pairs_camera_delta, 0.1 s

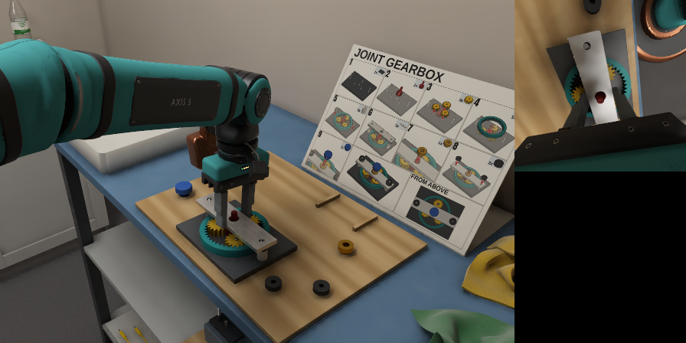R -42 79 889, -6 89 46, -78 24 -57, 44. Camera 591, -1 -86 -51

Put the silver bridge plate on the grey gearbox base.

position x=+0 y=+5 z=+4 grip=-9
